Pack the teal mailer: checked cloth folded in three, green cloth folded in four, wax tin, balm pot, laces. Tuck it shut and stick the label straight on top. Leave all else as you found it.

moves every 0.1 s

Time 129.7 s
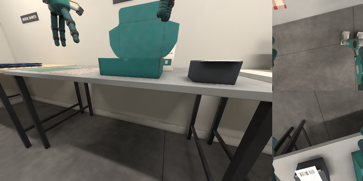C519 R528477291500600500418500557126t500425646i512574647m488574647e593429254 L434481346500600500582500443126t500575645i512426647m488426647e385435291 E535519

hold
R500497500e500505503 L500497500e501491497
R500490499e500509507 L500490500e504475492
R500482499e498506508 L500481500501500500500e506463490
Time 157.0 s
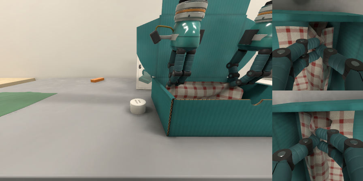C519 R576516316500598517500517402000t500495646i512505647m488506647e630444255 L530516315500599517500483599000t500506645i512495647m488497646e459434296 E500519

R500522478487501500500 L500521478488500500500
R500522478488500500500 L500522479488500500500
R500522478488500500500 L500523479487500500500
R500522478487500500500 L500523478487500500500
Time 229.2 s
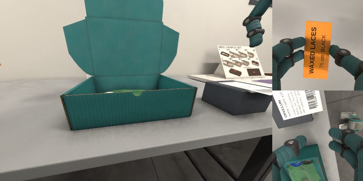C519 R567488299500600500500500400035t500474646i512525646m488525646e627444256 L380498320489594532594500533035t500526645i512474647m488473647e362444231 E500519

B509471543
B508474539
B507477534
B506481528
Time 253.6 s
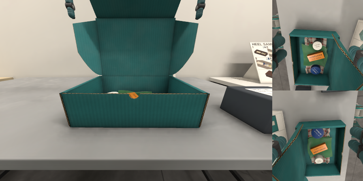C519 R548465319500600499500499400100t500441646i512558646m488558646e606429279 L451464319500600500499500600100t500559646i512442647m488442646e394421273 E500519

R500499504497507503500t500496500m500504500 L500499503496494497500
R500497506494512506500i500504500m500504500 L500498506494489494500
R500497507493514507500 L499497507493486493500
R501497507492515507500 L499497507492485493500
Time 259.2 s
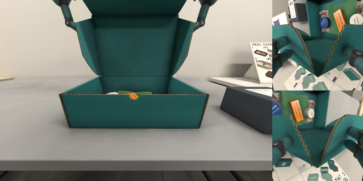C519 R530470327427567483435425485086t500449645i512553647m488551647e615441276 L468469328572567483435574516083t500549645i512448647m488451647e386434274 E500519

R502504499500495500500i500495500m500497500 L498504500500505500500t500496500i500504500m500503500
R502503499500495500500t500503500i500494500 L498503500500505500500i500505500
Ri500494500m500497499 L499502500t500497500i500505500m500503499
Rt500503500i500494500 L500501500500501499500t500497500i500505500
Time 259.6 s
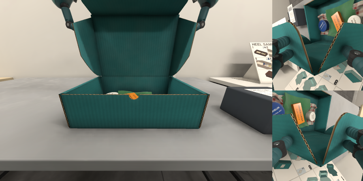C519 R531470327429567479436426481081t500451645i512551647m488548647e614442278 L467470328571567479436574520078t500547645i512450647m488454647e388434275 E500519

R499501500500499501500t500504500m500497499 Lt500496500i500505500m500503500
Rt500505500i500494500m500497500 Lt500495500i500505500m500503500
Li500505500m500503500
Rt500505500i500494500m500497500 Lt500495500i500505500m500504500
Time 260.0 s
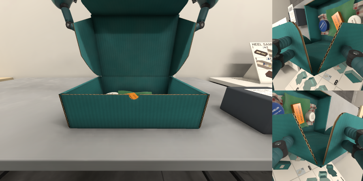C519 R531471327428566478437425481077t500453645i512548647m488546646e614442278 L467470328572566479437575520074t500546645i512453647m488455646e387434275 E500519

Rt500505500m500497500 Lt500495500
Rt500505500i500495500m500496500 Lt500494500i500505500m500505500
Rt500506500i500495500 Lt500493500
Rm500496500
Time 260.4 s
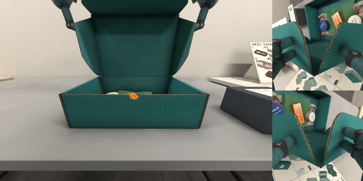C519 R530471327428566478437425481074t500454645i512546647m488545646e614442278 L467470328572566479437575520071t500544645i512456647m488457647e387434275 E500519

R500500500t500507500i500495500m500496500 Lt500493500i500504500m500505500
Rm500496500
Rt500507500m500496500 Lt500493500i500504500m500505500
Rt500507500i500496500m500495500
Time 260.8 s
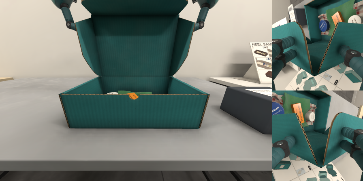C519 R531471327428566478437425480071t500456645i512544647m488543647e614442278 L467470328572566479437575520067t500542646i512457647m488459647e387434275 E500519

Ri500496500 Lt500493499m500505499
Ri500496500m500495500 Li500503500m500506499
R499500500500500499500t500505500m500496500 L501501499500500501500t500495500m500504500
R495501498502501493500t500502500i500499500m500499500 L505502498501500506500t500499500i500501500m500501500
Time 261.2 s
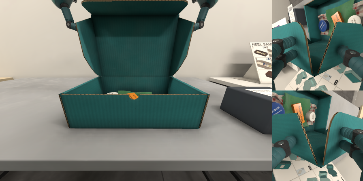C519 R531471327429567478436426480069t500457646i512542647m488542647e614442278 L467470328571567479436574520064t500541645i512459647m488460646e387434275 E500519

R491502497503502487500t500499500i500502500m500501500 L509502497503499513500t500502500i500498500m500498500
R489502497504503484500t500497500i500504500m500503500 L511503496504498516500t500503500i500496500m500496500e513480501
R488503497505503483500t500497500i500506500m500504500 L512505496504497516500t500504500i500495500m500495501
R488504496505502483500t500497500i500506500m500504500 L511506496504499516500t500504501i500494500m500496501
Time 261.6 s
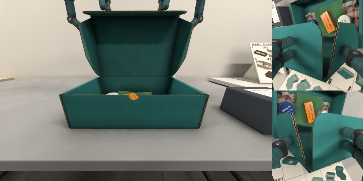C519 R527472326444582485421442479077t500451646i512545647m488546646e609436279 L471471326556581484422559522073t500546645i512456647m488455646e392428276 E500519

R489506496504500484500t500497500i500506500m500505500e482483506 L510507496504501516500t500505500i500495500m500495501
R490507494503497487500t500498500m500504501 L509508494504503514500t500505500m500497500
R491508492503495490500i500502500 L509510492503506510500
R491509491502494493500 L509510491502507506500
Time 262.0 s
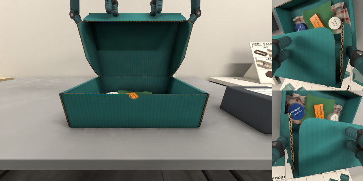C519 R523474322463592489412461472090t500445645i512550647m488553647e603430282 L474474323538592487413540530087t500554645i512452647m488447646e398422277 E500519

R491510490501494495500t500503501 L509511490501506505500t500498500m500503500
R493513487501494496500t500505501m500497501 L506513487501506505500t500496501
R496516484502494495500m500497500 L504516484502506505500t500495501m500504501
R497518483502495495500t500507501i500498500m500498500 L503518483502505505500m500503501
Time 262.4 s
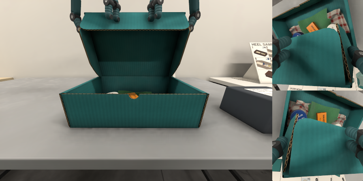C519 R522478317470595488412467465091t500444645i512550647m488554647e602430283 L476478317531594487414534538089t500556645i512452647m488448646e399421278 E500519

R497518484502495495500t500511500i500496500m500495500 L502519483502505506500t500491501i500503500m500505501
R497519485502496494500t500515500i500492500m500492501 L502520484502504506500t500487501i500506500m500507501e504494499
R497519486503497494500t500516500m500491501 L503520486503503506500t500484500i500509500m500511501
R496519486503498494500t500513500 L503520486503502507500i500506500
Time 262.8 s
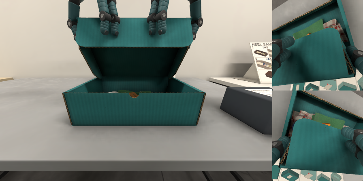C519 R522486309479597491412477458081t500449645i512543647m488552647e602430282 L476487309521597490413523544082t500552646i512458647m488449647e400419276 E500519

R497520487503499493500t500509500i500499500m500494500 L503521486503500507500t500488500i500503500m500508500
R497521488503500493500t500504500i500502500m500498500e491496504 L502521488503500507500t500494500i500498500m500505500
R497522490503501493500t500502500i500504500m500499500e489496505 L502521490503500507500t500496500i500496500m500503500
R497522491503501493500t500502500i500504500m500500501e489498506 L503522491503499506500t500497500i500495500m500502500
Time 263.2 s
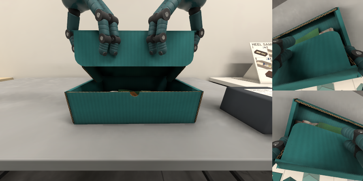C519 R521496303489599495410488457082t500449645i512545647m488550646e599429284 L476495304511599494412512545080t500551645i512457647m488451646e403418278 E500519

R496522491503501494500t500502501i500504500m500501501e488499507 L503523491504499506500t500498500m500501500
R496522493503500494500m500501500 L503523492503500506500i500497500
R496522494503499494500t500503501 L503523494503500506500t500497501m500500501
R496524495503499495500 L502524495503501505500t500496501i500498500
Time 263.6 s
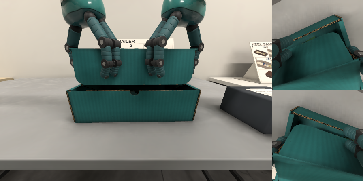C519 R521505300497600499410497457089t500444645i512548647m488552647e595429287 L476505301502600499411502545086t500555645i512454647m488450647e408417281 E500519

R496522496502499495500i500501500 L503522496503502505500
R497514497 L503515497
R497505499501499498500 Lt500491501i500501500m500503500
Rt500508501i500499500m500498501 Lt500488501i500503500m500505500
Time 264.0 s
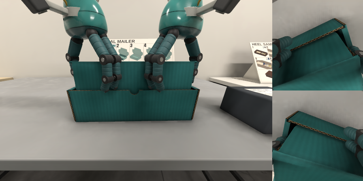C519 R521510299501600500410501457090t500444645i512548647m488553646e592431289 L476510300499600501411499545088t500556645i512453647m488450647e411418283 E500519

Rt500510501i500498500m500497501 Lt500487501i500504500m500506500
R497499500500498500500
R498499498500492500500t500508501i500501500m500498500 L502501499500506501500t500491501i500500501m500503500
R500500495501486499500t500503501i500505500m500501500 L500500496500513501500t500496501i500494500m500499500
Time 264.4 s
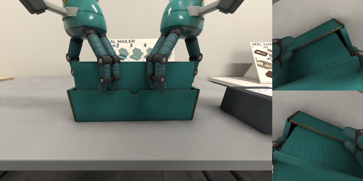C519 R522510299501600500413501451088t500445645i512547647m488551647e593431289 L476510299498600501414498550084t500554645i512456647m488452647e411418283 E500519

R501500494501482499500t500499501i500508500m500504500 L499500495500516500500t500500501i500490500m500495500
R502499493500482499500i500507500e501497498 L499500494500516500500t500501501
R505499493500484499500 L496500494500514500500
R508500494500488500500 L493500494499511500500t500496501
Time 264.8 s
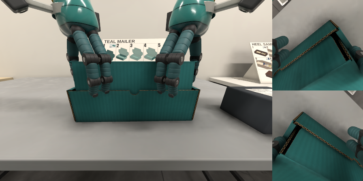C519 R524510296501600501425501434098t500440645i512554647m488555647e595431287 L474510297499600501424498565095t500559645i512447647m488447647e408419282 E500519

R512498494500491500500t500505500 L489499494499507500500e490499493
R514494494500494499500t500504500 L486495494500505500500t500496500i500499500
R510480496t500501500 L490481496t500499500
R504465498t500499500 L495466498
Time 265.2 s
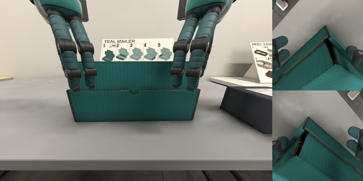C519 R529504294501600502431502427093t500445646i512555647m488555647e601430283 L469504295499600501430498571091t500554646i512446647m488447647e403418277 E500519

R501457499 L499457500t500501500e489497489
R501459500 L500458500e490503494
R500474500499500500500 L500475500e494504499
R500491500 L500492500
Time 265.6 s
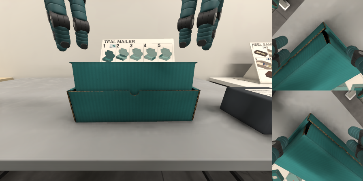C519 R529490294501600501431501427094t500444646i512555647m488555647e602424279 L469491295499600501430498571091t500555646i512446647m488447647e398418274 E500519

hold
hold
R490502520t500504500i500497500m500498500 L509501520t500497500i500502500m500503500
R480504541500501500500t500512500i500489500m500490500e475504520 L519503539499499500500t500488500i500511500m500511500
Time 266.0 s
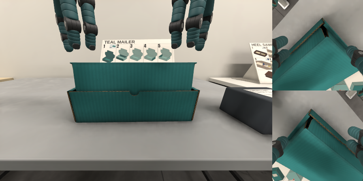C519 R526491300501600501431501427091t500445646i512554647m488554647e600425281 L472491301499600501429499571089t500554646i512447647m488448647e400418276 E500519

R478508549499501500500i500489500e470506522 L522507547
R480512545t500509500i500489500m500490500e473509520 L520510543500499500500i500511500m500511500
R487519527t500505500i500495500m500491500 L513518526500499499500t500495500i500504500m500504500
R494526511t500503500i500495500m500496500 L506526510i500505500m500504500
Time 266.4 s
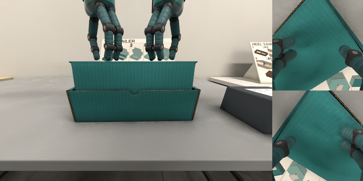C519 R519497315501600500431500428069t500456646i512542647m488542647e589428289 L479497315500600499428500570067t500543646i512458647m488458647e411422285 E500519

R498530503t500504500m500496500 L501531502t500505500i500502500
R499531500t500499500i500495500m500496500 L500530500501500500500t500495499i500510499m500510499
R500525500t500509499i500489499m500488499e499508504 L500524500t500487498i500514498m500514498
R501517500t500514498i500486498m500486498 L500517499t500483498i500514498m500514498
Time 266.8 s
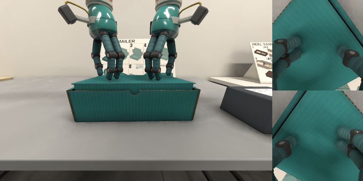C519 R518508315500600500431500428057t500461645i512536646m488535647e588434292 L479508315500600500428500570050t500536645i512468646m488469646e412427289 E500519

R501513499t500501500i500501500m500502500 L499513499t500501500i500495500m500495500e502502502
R500513499 L500511499i500490501m500490501
R500508500i500510501 L500507500i500488501
Ri500504500m500508500 Li500495501
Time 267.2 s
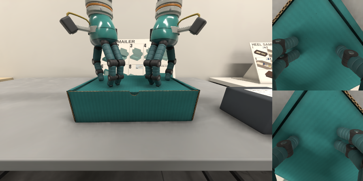C519 R518512315500600501431500428057t500462645i512538646m488534646e588435293 L479512315500600500428500570058t500537645i512461646m488463646e413428290 E500519

Ri500503500m500508500 Lt500504501m500497501
Rt500497500m500509500 Lm500497501
R500500500m500507501 L499499501t500505501i500501500m500496501
R500485500499501500500 L499484500
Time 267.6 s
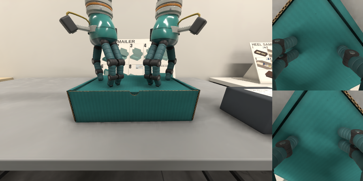C519 R519511315500600500431500428064t500460645i512539646m488542646e588435293 L479511315500600500428500570063t500540646i512461647m488461647e413428290 E500519

R500469500499501501500t500504500i500496501m500498501 L496468499500501500500t500496500i500504500m500504500
R500468501498504505500t500512500i500488500m500489500 L486466495500507500500t500489500i500512500m500512500
R501479503496508508500 L475475490499513500500t500488500i500512500
R501490505495510510500t500512500i500488500m500488500 L469484488499516500500t500499500i500501500m500501500
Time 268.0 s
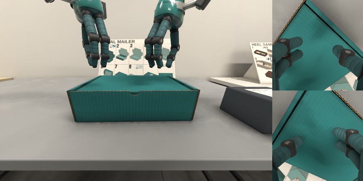C519 R519500316492600496425491434046t500469646i512530647m488534647e592433290 L471498312500600500438500579044t500531646i512470647m488470647e406424284 E500519

R500496505494510511500t500512500i500488500m500488500e516506494 L466489488500517500500t500490497i500507498m500508498
R501499504494511512500t500505500i500495500m500488500e516505493 L465491488500518500500t500495500i500504500m500505500
R501499504494511512500t500505500i500495500m500494500e517507493 L465491487499518501500t500491499i500507499m500507499
R501500504495510512500t500503500i500497500m500494500 L465491487499517501500t500487497i500511498m500511498
